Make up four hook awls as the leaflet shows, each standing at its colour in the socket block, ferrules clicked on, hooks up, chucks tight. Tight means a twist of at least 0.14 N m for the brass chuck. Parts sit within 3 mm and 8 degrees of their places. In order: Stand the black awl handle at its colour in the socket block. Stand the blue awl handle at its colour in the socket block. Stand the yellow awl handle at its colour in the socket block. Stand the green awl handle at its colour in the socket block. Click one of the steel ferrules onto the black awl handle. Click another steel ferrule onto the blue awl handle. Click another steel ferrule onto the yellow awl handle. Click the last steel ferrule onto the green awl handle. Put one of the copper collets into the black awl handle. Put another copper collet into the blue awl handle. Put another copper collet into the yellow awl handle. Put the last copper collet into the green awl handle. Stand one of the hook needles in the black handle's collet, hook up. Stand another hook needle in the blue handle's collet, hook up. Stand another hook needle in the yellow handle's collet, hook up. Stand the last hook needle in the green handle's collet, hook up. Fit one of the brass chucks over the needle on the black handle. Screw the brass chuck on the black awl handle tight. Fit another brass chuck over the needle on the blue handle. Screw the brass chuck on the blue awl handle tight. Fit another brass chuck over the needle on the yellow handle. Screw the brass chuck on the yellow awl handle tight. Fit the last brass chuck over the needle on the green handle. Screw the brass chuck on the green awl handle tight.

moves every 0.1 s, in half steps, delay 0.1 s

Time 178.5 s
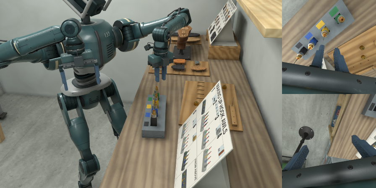C529 R443618477508599488594496535110e368588481 L523642537501600500588499547025e552586605

L625528516503568497500
L627528515504570495500e508524529
L627528515506570495500e505518518
L627524515506570495500e505518512
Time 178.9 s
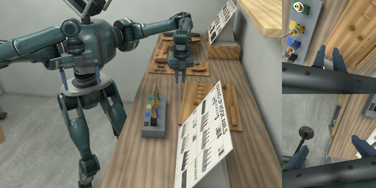C529 R443618477508599488594496535110e368588481 L548647539503600502600497502020e555592613

L628528517506568495500e505520504
L630532518506568495500e504518495
L631532516507568496500
L629528515507568496500
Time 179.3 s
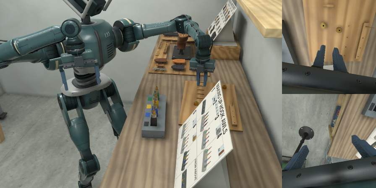C529 R443618477508599488594496535110e368588481 L575652542506600504589496455020e556596614

L630526511507570496500
L629528509507568496500
L607532506507560496500
L582536505506548495500
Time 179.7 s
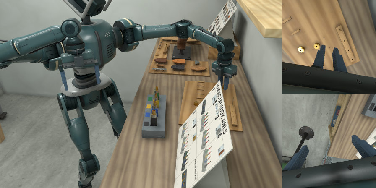C529 R443618477508599488594496535110e368588481 L601658544509599505557499418020e555601605

L548534501503530497500
L517528499501514498500
L503514497501506498500
L501504498
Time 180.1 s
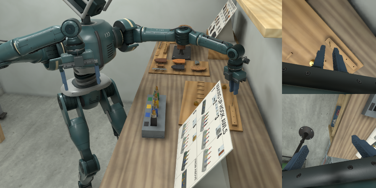C529 R443618477508599488594496535110e368588481 L613665545512599506536501407020e554607596

hold
hold
hold
hold
L499516498
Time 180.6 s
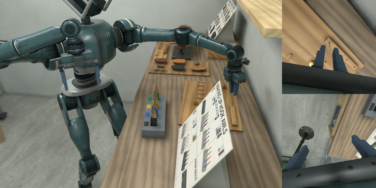C529 R443618477508599488594496535110e368588481 L613666545512599506535501406020e554607596

L497534495
L496554493e499518496
L497564495e496522493
L499556498
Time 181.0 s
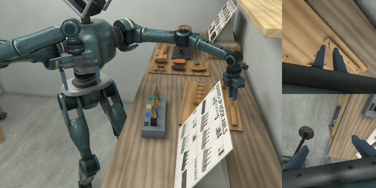C529 R443618477508599488594496535110e368588481 L612674544512599506535501406020e554609595

L501538498
L501516498498500499500
hold
hold
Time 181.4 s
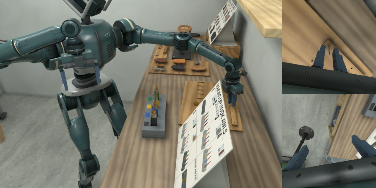C529 R443618477508599488594496535110e368588481 L612681544512599505535501406020e553613594

hold
L502500501500500500480
hold
hold
hold
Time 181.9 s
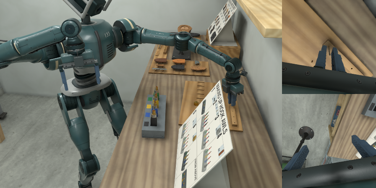C529 R443618477508599488594496535110e368588481 L612681544513599505535500406009e553613594

hold
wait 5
L499500498
hold
hold
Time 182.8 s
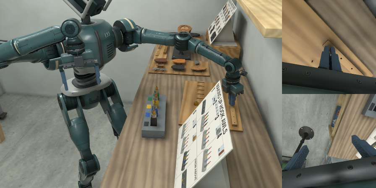C529 R443618477508599488594496535110e368588481 L612681544513599505535501406003e553613594

L499494498
L499486498
L499470498
L500460500
L502454501
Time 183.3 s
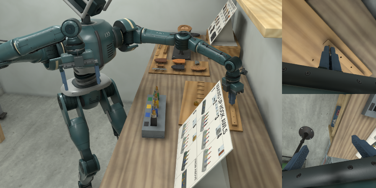C529 R443618477508599488594496535110e368588481 L612678544512599506535501406003e553612594

L501456502
L498456499
L490458497500498500500
L466460501500492500500
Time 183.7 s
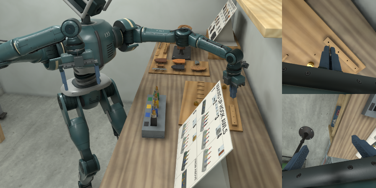C529 R443618477508599488594496535110e368588481 L612669544513599505535500406003e554608596

L434466504500484500500e512468558
L404474507499478502500e511468568
L385482510501474502500e506476566
L376484511501470502500e501480559
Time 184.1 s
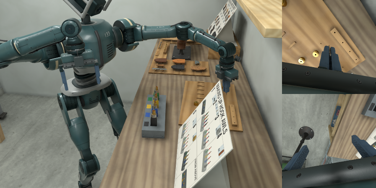C529 R443618477508599488594496535110e368588481 L600661544512599506544500410003e556601607

L371484512501470502500
L368480509499470502500
L368478509499470502500
L368476509501468502500
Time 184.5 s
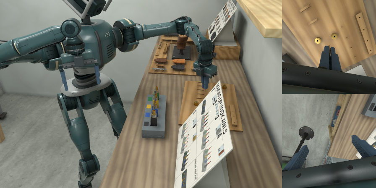C529 R443618477508599488594496535110e368588481 L574657547511599508562500421003e556598617

L368478509501470502500e496478499
L368480509501470502500
L369482512501470502500
L371484512501470502500
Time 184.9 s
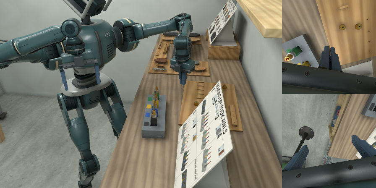C529 R443618477508599488594496535110e368588481 L546653550509599510577499437003e556594618

L378486512501472502500
L399494510501476502500
L426504505501480502500
L458512502501486502500e494488477
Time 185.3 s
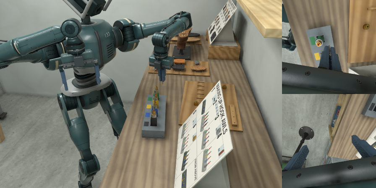C529 R443618477508599488594496535110e368588481 L522650553507599512588500453003e554591612

L482514499e497494489
L494510498500498500500e501502496
hold
L500500500
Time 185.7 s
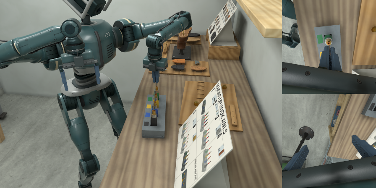C529 R443618477508599488594496535110e368588481 L516652553505599513591501459003e554590609

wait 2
L499500502
L498500506
L498500506
L499502504
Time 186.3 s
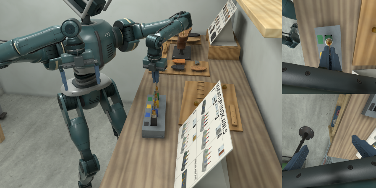C529 R443618477508599488594496535110e368588481 L516652554505599513591501459003e554590609

L501506502
L501512502
hold
hold
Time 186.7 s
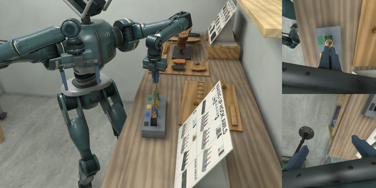C529 R443618477508599488594496535110e368588481 L516654554505599513591500459003e554591610

hold
L500504500
L500508500
L500512500
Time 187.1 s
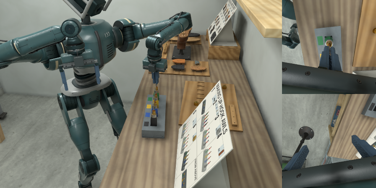C529 R443618477508599488594496535110e368588481 L516654554505599513591501459003e554591610

L499512498
L499510498
L501510498
L500510500
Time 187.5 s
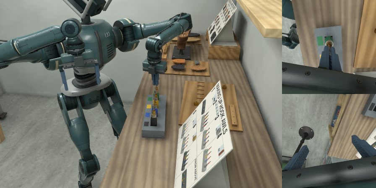C529 R443618477508599488594496535110e368588481 L516656554505599513591501459003e554592609

hold
hold
hold
L500500500500500500519
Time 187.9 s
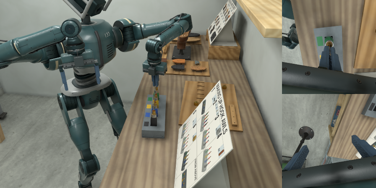C529 R443618477508599488594496535110e368588481 L516658554505599513591501459003e555593609

hold
hold
hold
hold
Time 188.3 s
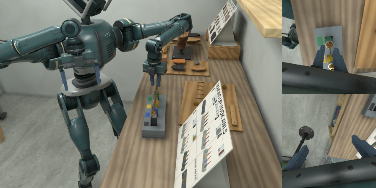C529 R443618477508599488594496535110e368588481 L516658554505599513591501459022e555593609

hold
hold
hold
L501490498
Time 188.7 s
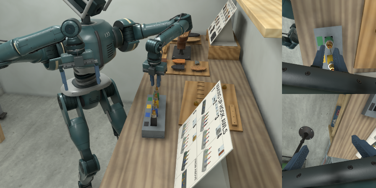C529 R443618477508599488594496535110e368588481 L516658554505599513591501459022e555593609

L499476498
L498460499
L500448500
L504442501500502500500e493472510
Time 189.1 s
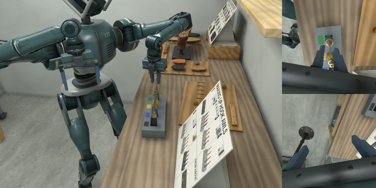C529 R443618477508599488594496535110e368588481 L516652554505599513591501459022e554591609

L510446501500504500518
L534472499498508501500
L561502497497516503500
L592534498496524505500
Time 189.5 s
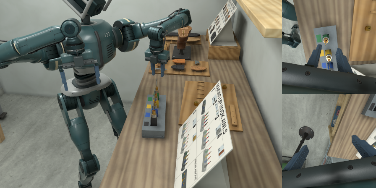C529 R443618477508599488594496535110e368588481 L521643554505599511589501454040e553588612

L613554500494530507500
L621562500492532506500
L623560501493532504500e504534543
L621560498493534504500e502528528
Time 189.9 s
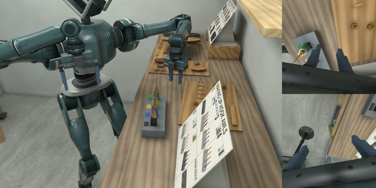C529 R443618477508599488594496535110e368588481 L544654553502600506577503437040e556597622

L620558498493532504500e502524513
L598560500493528502500
L572558503494522500500
L539546503496514499500
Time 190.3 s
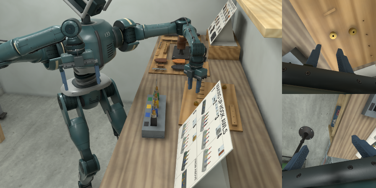C529 R444618477508599488594496535110e368588481 L566666552499600502562502421040e557602626

L515532500498508499500
L502516499
hold
hold
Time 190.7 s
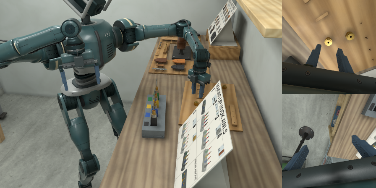C529 R443618477508599488594496535110e368588481 L569672553499600501558501418040e557605626

hold
L499514502
L499530502
L499548504
L499556502
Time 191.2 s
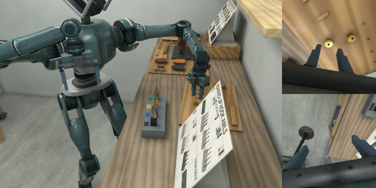C529 R443618477508599488594496535110e368588481 L569676553500600501558501418040e557606626

L501550502
L502536501
L502520501
hold
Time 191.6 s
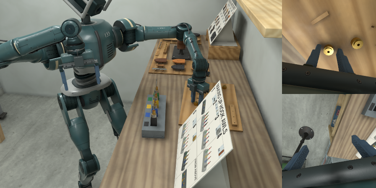C529 R443618477508599488594496535110e368588481 L569685553499600501558501418040e557609624

L500500500
L500498500498500499473
hold
hold
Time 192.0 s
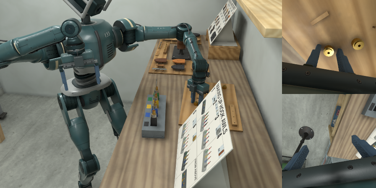C529 R443618477508599488594496535110e368588481 L569686553500600500558500418036e557610625

hold
hold
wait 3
L500490500
L498476499500496500500e499486502
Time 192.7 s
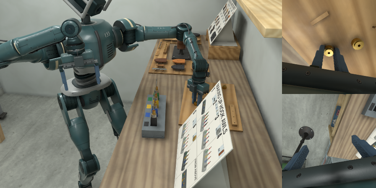C529 R443618477508599488594496535110e368588481 L569686553500600500558500418024e557610625

L488460490500486500500e499478496
L475450478502470501500
L457448460502446501500
L446450444500426500500
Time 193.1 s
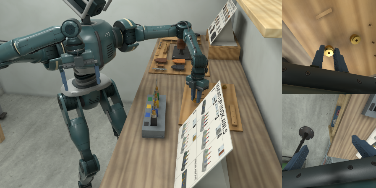C529 R443618477508599488594496535110e368588481 L567679551500600500566500425024e557606624

L435454437500416500500
L430456433500412500500
L429454431500410500500e493470433
L431452432499412502500e489466432
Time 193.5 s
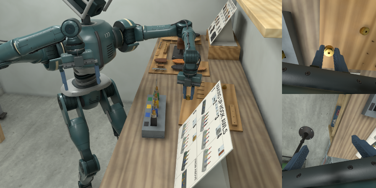C529 R443618477508599488594496535110e368588481 L554668539500600500596500473024e557602613

L435450431499412502500e484468433
L435454431500412500500e479472429
L434454435498412499500e475470430
L433456438498412499500e472468433
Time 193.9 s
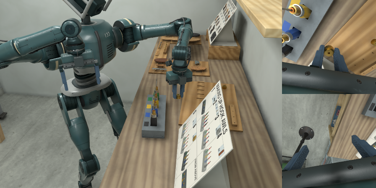C529 R443618477508599488594496535110e368588481 L539658525500600500593500536024e553596598

L431454436500412500500e466470432
L432454432500412500500e458468429
L431456432500410500500e452468430
L435462439498412499500e452470438
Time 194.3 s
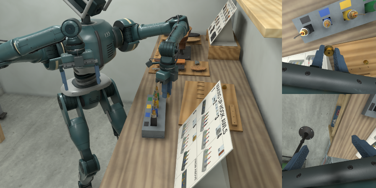C529 R443618477508599488594496535110e368588481 L525649512500600500554500584024e545589583

L442474448498420501500e455478447
L456492460498436501500
L476506476500458500500
L490514491500478500500
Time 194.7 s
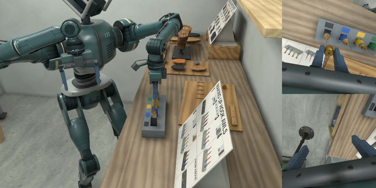C529 R443618477508599488594496535110e368588481 L512643501500600499500501600024e536584572

hold
L500504500
hold
hold
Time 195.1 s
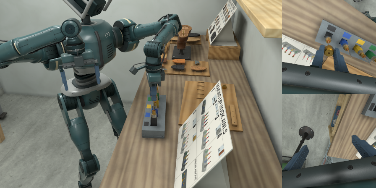C529 R443618477508599488594496535110e368588481 L511645500500600500490501600024e535585571

L501504498
L503508497
L503510497
L501514496
L500526500
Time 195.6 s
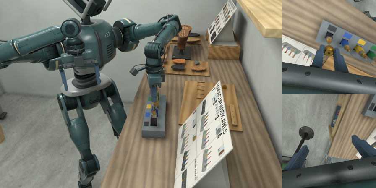C529 R443618477508599488594496535110e368588481 L511647499500600500491500600024e535586570

L499534504
L501524504
hold
hold
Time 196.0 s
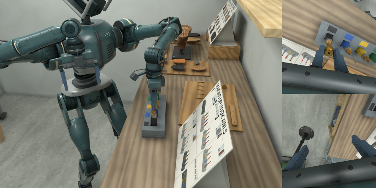C529 R443618477508599488594496535110e368588481 L511652500500600499491501600024e535588570

hold
L501514498
L501528496499500502500
L501534496499500512500
L502530499497500524500
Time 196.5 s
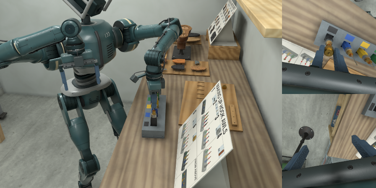C529 R443618477508599488594496535110e368588481 L511655499500600500491500600024e536590570

L502522501496500526500
L502514499497500518500
L497506497498500508500
L494504498
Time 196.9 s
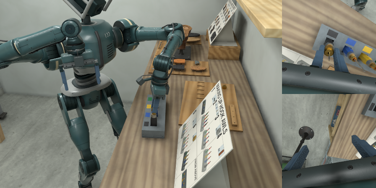C529 R444618477508599488594496535110e368588481 L512660499484599498490501600024e540596572

L496504499502500492500e492488493
L500504500503500484500e485478487
L500502500502500478500
L500502500503500476500
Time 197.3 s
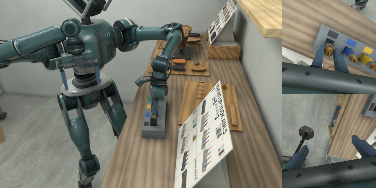C529 R443618477508599488594496535110e368588481 L511661499489599498490501600024e538595571

L502500499501500482500
hold
hold
L502504501500546500500
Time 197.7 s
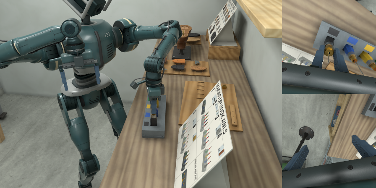C529 R443618477508599488594496535110e368588481 L511661499501600500491500600024e535592568

L502508501500592500500
L502508501500612500500e506514502
L499508502500614500500e505510504
L499506502500616500500e506514502
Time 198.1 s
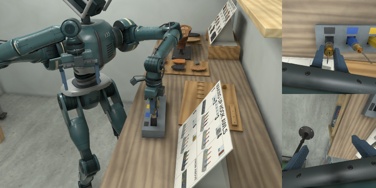C529 R443618478508599488594496535110e368588481 L511661499500600500541500591024e536594569

L500506500500618500500
L502506501500616500500e506516502
L502506501500616500500
L500506500502616501500e502510501
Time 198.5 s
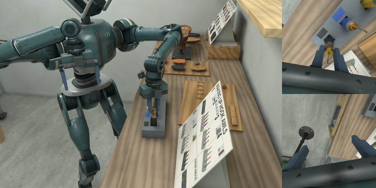C529 R443618477508599488594496535110e368588481 L512661499500600499595500531024e537597569

L500506500502616501500
L501506498500616500500
L502506499500614500500e502508501
L502506499500616500500
